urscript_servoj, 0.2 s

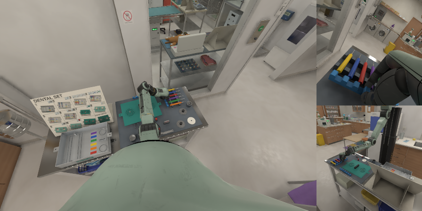R joints -3 33 60 -49 -85 90, 733 -133 904, 12 -21 -97, 10 -97 22, 0, tips 19 41 148, 22 69 149, 8 53 86, -13 49 76. Torso joints 730. Base. Camera 102 -8 1699, 57 -6 -82, -11 -99 0
servoj([-0.0526, 0.5708, 1.0386, -0.8626, -1.4783, 1.5716])
rq_move(254)
set_thumb([0.019, 0.041, 0.148])
set_index([0.022, 0.069, 0.149])
set_middle([0.008, 0.053, 0.086])
set_ring([-0.013, 0.049, 0.076])
set_torso([0.730])
set_base([0.000, 0.000, 0.0000])

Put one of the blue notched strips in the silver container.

servoj([-0.0721, 0.5413, 1.1871, -0.8574, -1.5545, 1.4785])
rq_move(255)
set_thumb([0.021, 0.053, 0.145])
set_index([0.023, 0.058, 0.146])
set_middle([0.008, 0.053, 0.082])
set_ring([-0.013, 0.049, 0.074])
